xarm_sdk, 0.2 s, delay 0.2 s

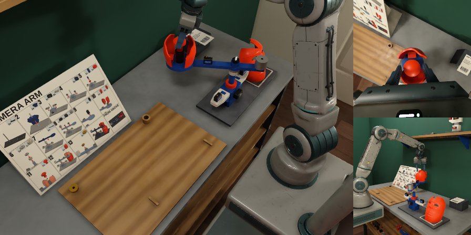R 588 -72 301, 22 14 -97, 52 -85 0, 56. Base. Camera 50 613 946, 39 -49 -78, -78 -63 0
arm.set_servo_cartesian([587.6, -72.1, 300.7, -179.7, -15.2, 31.6])
arm.set_gripper_position(434)
base.move(0.0, 0.0, 0.0)

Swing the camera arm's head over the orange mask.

arm.set_servo_cartesian([587.8, -72.0, 295.3, -179.7, -15.2, 31.5])
arm.set_gripper_position(411)
base.move(-0.1, -0.1, 0.0)
